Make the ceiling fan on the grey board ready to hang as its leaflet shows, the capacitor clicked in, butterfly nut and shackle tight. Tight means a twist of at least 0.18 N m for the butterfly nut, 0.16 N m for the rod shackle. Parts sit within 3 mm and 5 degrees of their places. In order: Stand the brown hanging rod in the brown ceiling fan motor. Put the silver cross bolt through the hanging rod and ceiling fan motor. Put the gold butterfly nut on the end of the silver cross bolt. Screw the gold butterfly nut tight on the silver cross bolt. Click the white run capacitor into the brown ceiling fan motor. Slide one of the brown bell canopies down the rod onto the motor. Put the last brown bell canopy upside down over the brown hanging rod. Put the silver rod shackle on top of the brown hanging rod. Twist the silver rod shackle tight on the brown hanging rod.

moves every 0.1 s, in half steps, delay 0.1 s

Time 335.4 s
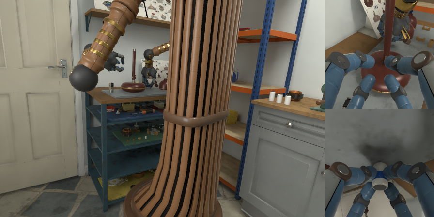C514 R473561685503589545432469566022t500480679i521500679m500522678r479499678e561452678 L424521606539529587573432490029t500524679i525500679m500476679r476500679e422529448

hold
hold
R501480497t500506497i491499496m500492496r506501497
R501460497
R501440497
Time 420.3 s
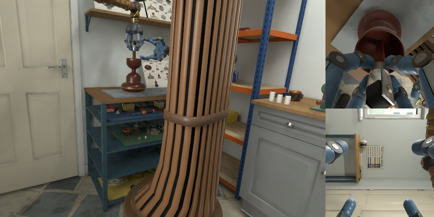C514 R474490597431500427449429548139t500420679i580500679m500580679r420500679e623497626 L445490638500600500584500554031t500525679i526500679m500474678r474500678e385417551

L499498496500506500500t500501500i498500500m500504500r504500500
L499498496500540500500t500499499m500501499r501500499e504502505
L501500496500574500500t500492496i490501494m500510495r510500495
L501500496500590500500t500485493i480501489m501518490r518499490e501512504
L499498496500592500500t500482490i475501485m501524486r524499486
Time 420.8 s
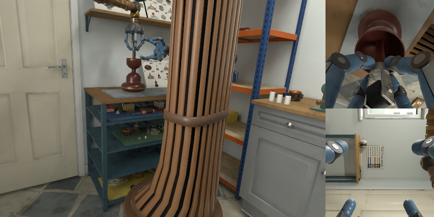C514 R474490597431500427449429548139t500420679i580500679m500580679r420500679e623497626 L445490638500600500598500519027t500523678i523499678m500477678r477500678e385418551

L499498496500592500500t500484491i476501486e501512504
L501498496500592500500r522500487
L501498496501592502500i477501487e501510502
L501498496500592500500
L501498496500592500500e501508502
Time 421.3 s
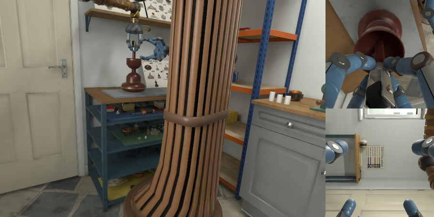C514 R474490597431500427449429548139t500420679i580500679m500580679r420500679e623497626 L444490638500600500577500436025t500522678i523500678m500477678r478500678e385421552

L501498497500592500500
L501496496500592500500e504506505
L499496496500592500500
L499496496501592502500e501510502
L501496496501592502500e504502505
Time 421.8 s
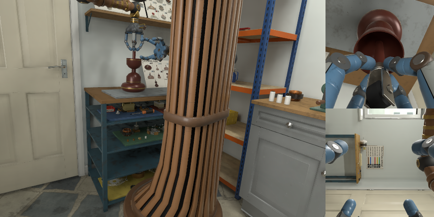C514 R474490597431500427449429548139t500420679i580500679m500580679r420500679e623497626 L444490638500600500498500400025t500522678i523500678m500477678r478500678e385423552

L501496496500592500500
L501496496500592500500e504506505
L501496497500592500500
L501496496500592500500e504504505
L501496496500592500500
